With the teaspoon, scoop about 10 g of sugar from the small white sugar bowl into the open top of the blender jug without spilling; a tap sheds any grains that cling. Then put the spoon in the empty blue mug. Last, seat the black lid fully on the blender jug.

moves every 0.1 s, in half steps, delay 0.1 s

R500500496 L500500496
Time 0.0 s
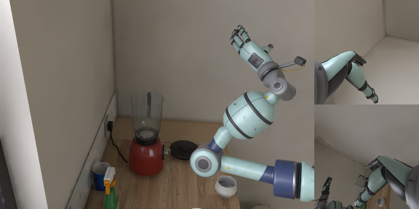C528 R707626505403492476476509597096t515488623i521606624m504606625r487607622e776703463 L581574502525486596589541483096t515512623i521394624m504394625r487393622e544659449

R500492496 L497492495
R500478496e494482506 L497480495e506490511
R501466497e492468502 L500468496e506478511
R501464497e493466499 L500464496e506474511
R500478496e493480499 L499478494e506488511
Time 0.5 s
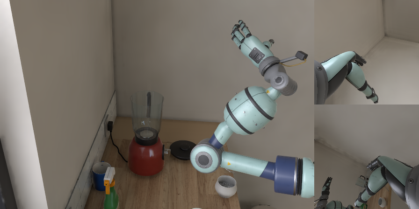C528 R707621505403492476476509597096t515488623i521606624m504606625r487607622e776699463 L581570502525486596589541483096t515512623i521394624m504394625r487393622e544654449

hold
hold
L499500498
hold
hold
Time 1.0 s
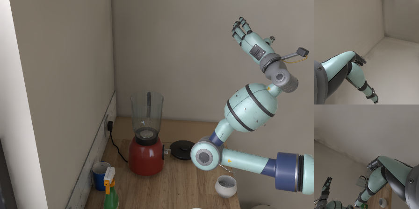C528 R707619505403492476476509597096t515488623i521606624m504606625r487607622e776697463 L581568502525487596589541483096t515512623i521394624m504394625r487393622e544652449

hold
Li501500500r500505501
Lm501500500r500528499
Li502500500m502500500r501560478
Lr502560452
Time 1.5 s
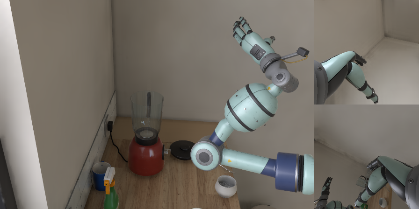C528 R707619505403492476476509597096t515488623i521606624m504606625r487607622e776697463 L581567502525486596589541483096t515512623i522395624m504394625r487410622e544652449

Lr504536447
Lr502508468
Lr500501490
Lr500500496
Lt500497501i501506501m500503500
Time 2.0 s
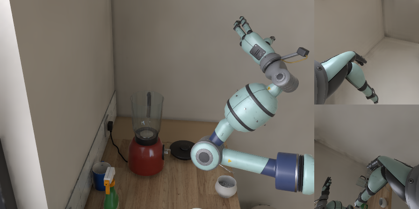C528 R707619505403492476476509597096t515488623i521606624m504606625r487607622e776697463 L581567502525486596589541483096t515512623i523394624m506394625r490460570e544652449

Lt500494501i501509501m500506500
L497500495t500491501i500511501m500509500
Lt500490501i500511500m500511500
Lt500490500i500511500m500511500
Lt500489500i500511500m500511500
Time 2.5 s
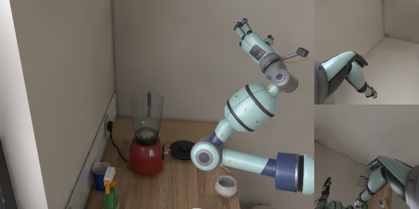C528 R707619505403492476476509597096t515488623i521606624m504606625r487607622e776697463 L581568502525487596589541483080t515502625i524409626m506405625r490460566e544652449

Lt500489500i500511500m500511500
Lt500489500i500511500m501511500
Lt500489500i500511500m501511500
Lt500490500i500511500m500511500
Lt500490500i500505500m500512500
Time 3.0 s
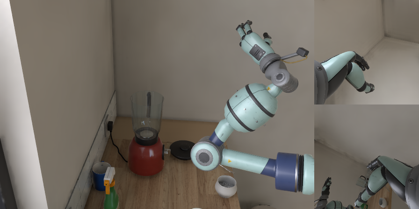C528 R707619505403492476476509597096t515488623i521606624m504606625r487607622e776697463 L581568502525487596589541483050t515487625i524424626m507420625r490460566e544652449

Lt500490500i500505500m500505500
Lt500497500m500505500
Lt500496500m500503500
Lt500498499i500502499
Lt501488497i499506498m500506498r500500498
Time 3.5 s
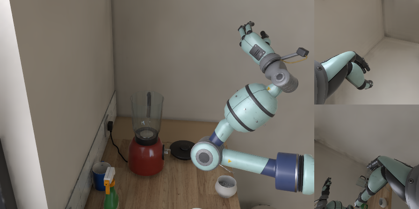C528 R707619505403492476476509597096t515488623i521606624m504606625r487607622e776697463 L581568502525487596589541483029t515476625i524432626m506432625r490460566e544652449

Lt500498500i500501500m500501500r500500499
Lt500495499i500502500m500503499
Lt499504501i501497501m500497501r500500501
hold
hold
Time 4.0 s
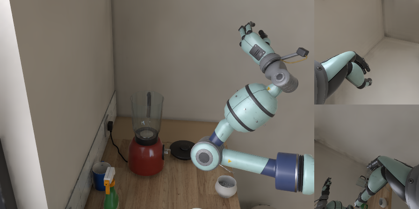C528 R707619505403492476476509597096t515488623i521606624m504606625r487607622e776697463 L581568502525487596589541483021t515471623i524434625m506434625r490460566e544652449

Li500499500
hold
L498498492
hold
L498498492
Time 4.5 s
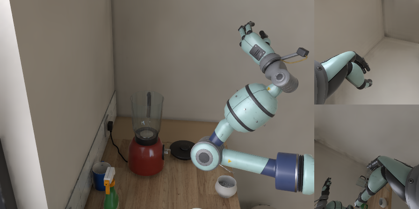C528 R707619505403492476476509597096t515488623i521606624m504606625r487607622e776697463 L581567502525487596589541483025t515473624i524433625m506432625r490460566e544652449

hold
hold
hold
L498500496
L501502502499500503500
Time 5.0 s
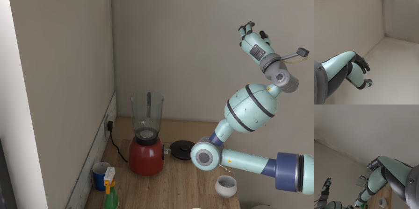C528 R707619505403492476476509597096t515488623i521606624m504606625r487607622e776697463 L581567502525487596589541483025t515473624i524433625m506432625r490460566e544652449

L507506510494502506500
L512510518490504510500
L515516528485504515500
L520524537483504518500e508504514
L525530543480506522500e509504518
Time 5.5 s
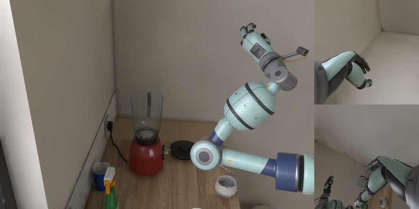C528 R707619505403492476476509597096t515488623i521606624m504606625r487607622e776697463 L584571508528498596585547476025t515473624i524433625m506432625r490460566e544651448

L532540551476510527500e509504516
L532548555473512530500
L536558558471514534500
L537564560469516535500e510498519
L538574559467518536500e511498521
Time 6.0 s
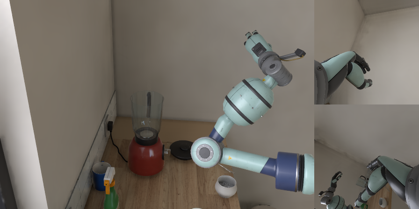C528 R707619505403492476476509597096t515488623i521606624m504606625r487607622e776697463 L594586524533531589566560454025t515473624i524433625m506432625r490460566e544651449

L537584557468520538500e511502521
L536592555469522539500e512504523
L535600552467526540500e510504522
L532604547468528538500e513500525
L526610540469530535500e514504526
